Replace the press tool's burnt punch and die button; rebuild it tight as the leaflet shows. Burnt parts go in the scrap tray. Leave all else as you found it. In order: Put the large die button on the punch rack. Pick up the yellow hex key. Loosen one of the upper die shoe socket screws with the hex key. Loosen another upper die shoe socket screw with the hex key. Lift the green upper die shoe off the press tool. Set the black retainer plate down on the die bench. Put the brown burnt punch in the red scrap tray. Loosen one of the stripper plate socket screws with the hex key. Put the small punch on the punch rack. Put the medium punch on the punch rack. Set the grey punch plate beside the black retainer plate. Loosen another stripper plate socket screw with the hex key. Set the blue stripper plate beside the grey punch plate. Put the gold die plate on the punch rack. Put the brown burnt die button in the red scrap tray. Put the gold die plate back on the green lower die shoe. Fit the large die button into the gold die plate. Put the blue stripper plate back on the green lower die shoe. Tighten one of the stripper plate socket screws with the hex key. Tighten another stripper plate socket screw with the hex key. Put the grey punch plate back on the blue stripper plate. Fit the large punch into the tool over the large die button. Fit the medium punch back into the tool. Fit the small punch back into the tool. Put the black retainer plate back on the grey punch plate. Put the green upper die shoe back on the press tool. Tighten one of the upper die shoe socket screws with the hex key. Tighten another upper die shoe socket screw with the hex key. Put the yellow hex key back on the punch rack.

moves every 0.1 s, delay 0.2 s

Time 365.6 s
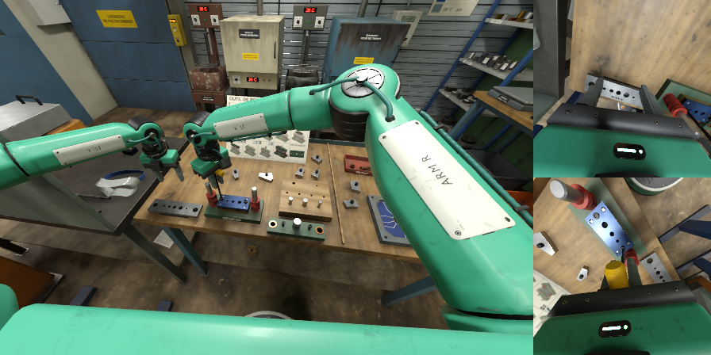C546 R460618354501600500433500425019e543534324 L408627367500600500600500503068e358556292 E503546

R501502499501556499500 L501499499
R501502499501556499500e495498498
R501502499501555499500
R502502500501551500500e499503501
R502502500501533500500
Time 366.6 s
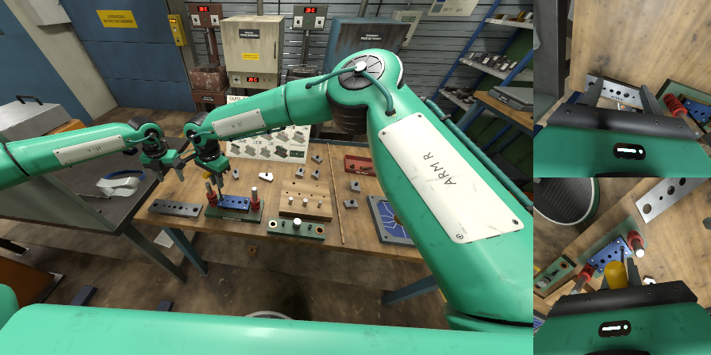C546 R460618354500600500417500556019e541529322 L408627367500600500600500503068e358556292 E503546

R502496500501493500500
R502491500501486500500
R502491500501471500500
R501495498501456500500
R501498498500449501500
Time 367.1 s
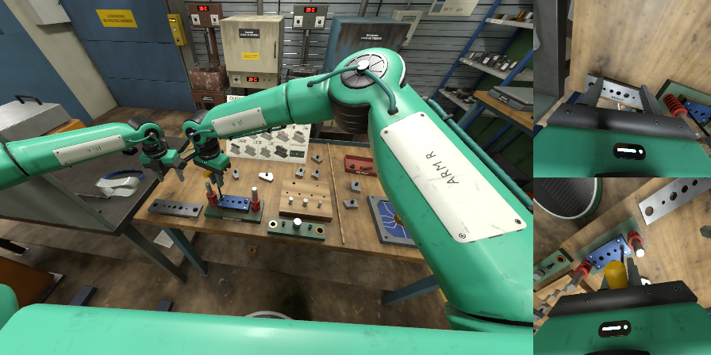C546 R460616354500600500410500543019e542528321 L409628367500600499600500503068e358556291 E503546

R501499498500449501500
R501499498500450501500
R500499498500449500500
R500499498501449501500
R501499498501449501500
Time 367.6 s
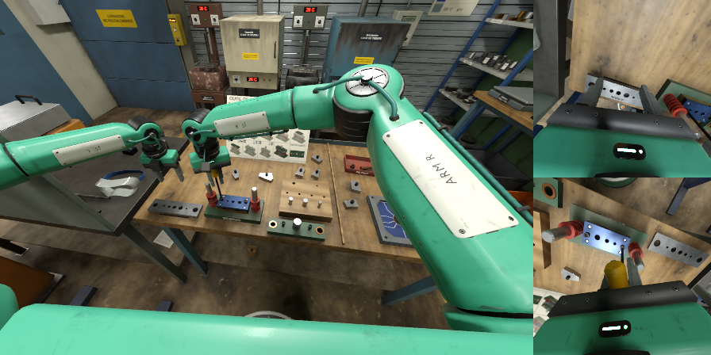C546 R460615354500600500411500454019e545534324 L408627367500600500600500503068e358556291 E503546

R502499499500448501500
R501499499500448500500
R501499499500449500500
R500499498500449500500
R501499499500449501500
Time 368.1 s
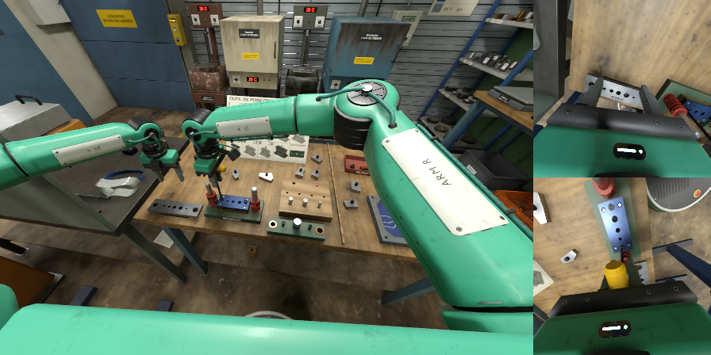C546 R460615353500600500487500401019e547540326 L408627367500600499600500503068e358556291 E503546

R501499499500448501500e500507501
R502499499500449501500
R501499498500448500500
R501499498501448500500
R501499499501449501500
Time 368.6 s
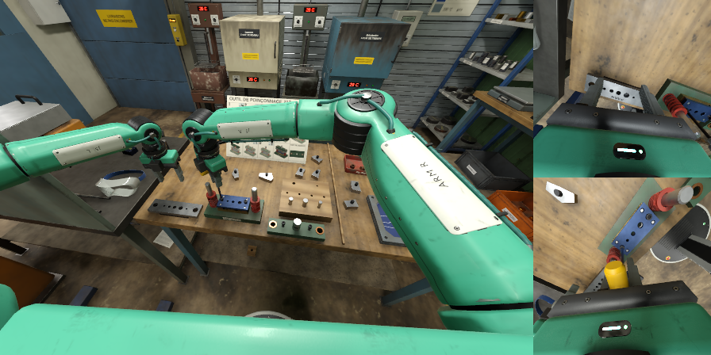C546 R460616353500600500573500431019e548543326 L408628367500600500600500503068e358556291 E503546

R501499499500449501500
R502499499500449500500
R501499499500449500500
R501499499500452500500
R501499499500470500500
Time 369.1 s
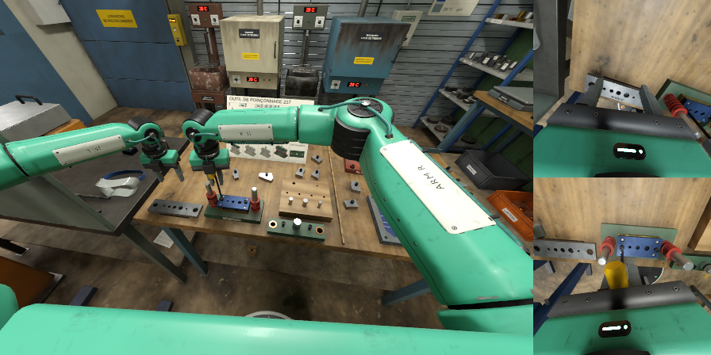C546 R460616353500600500598500520019e549547327 L408628367500600499600500503068e358556291 E503546

R501499499500488500500
hold
hold
hold
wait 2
R501503498501500501500
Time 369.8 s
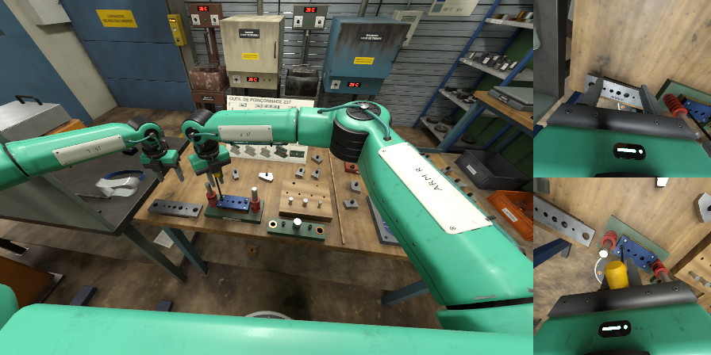C546 R460616354501600500584499554019e549549327 L408628367500600499600500503068e358556291 E503546

R501507497
hold
R501501498
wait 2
R501500499499522500500e497498499
R501500499499544500500
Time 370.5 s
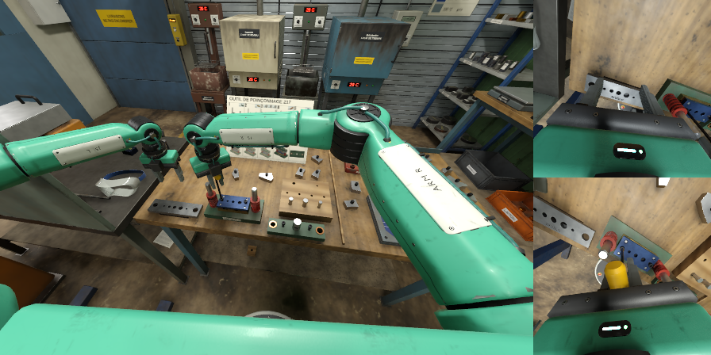C546 R460618353500600501584500554019e549550327 L408628367500600500600500503068e358556291 E503546

R501500499499552500500
R501500499500552500500
R501500499500553500500
R501500499500553500500
R502500499499553500500
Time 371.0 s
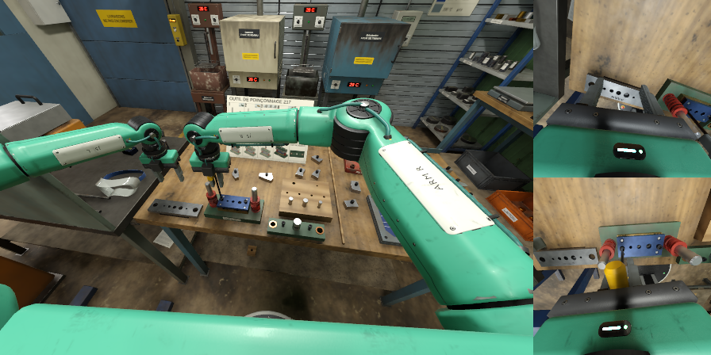C546 R460618353500600501599500487019e548548327 L408628367500600500600500503068e358556291 E503546

R502500499499553500500e495495499
R501500499499553500500
R501500499500553500500
R501500499500553500500
R501500499500552500500
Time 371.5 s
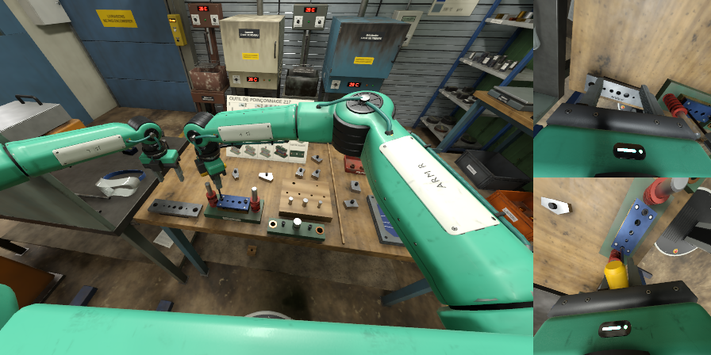C546 R460618354500600500545500410019e548544327 L408627367500600499600500503068e358556291 E503546

R501500499500552500500
R500500499500553500500
R500500499500553500500e493491497
R500500499500552500500
R500500499500552500500
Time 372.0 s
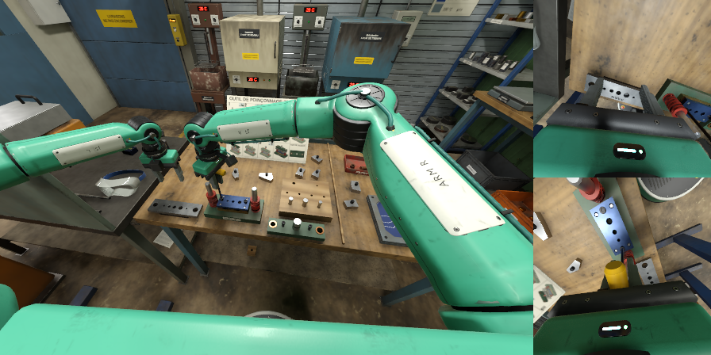C546 R460618354500600500451500413019e547541326 L408627367500600500600500503068e358556292 E503546

R501501499500553500500
R501501499500553500500
R501501499500553500500
R501501499500553500500
R501501499500549499500
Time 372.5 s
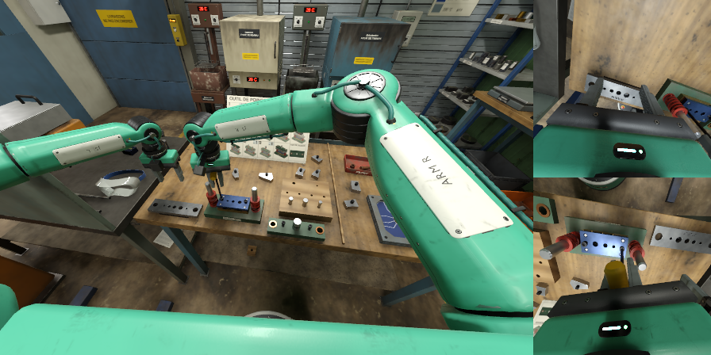C546 R460618354500600500400500492019e544535324 L408627367500600500600500503068e358556292 E503546

R501501499500531499500
hold
hold
hold
R502495499500494500500
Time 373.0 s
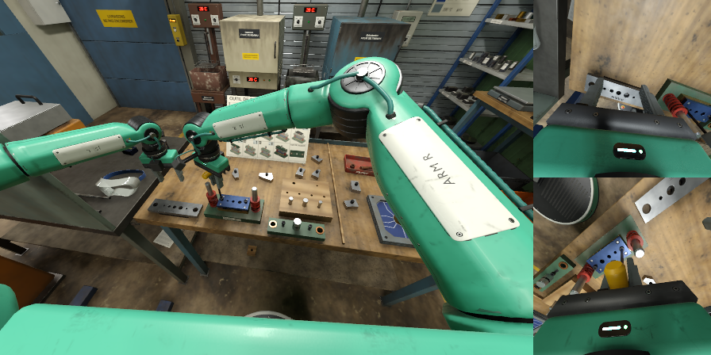C546 R460618354500600500417500555019e543531323 L408627367500600500600500503068e358556292 E503546

R502490499500486500500
R501490499501470501500
R501495498501456501500
R501499498501450500500e501510503
R501499499500449500500
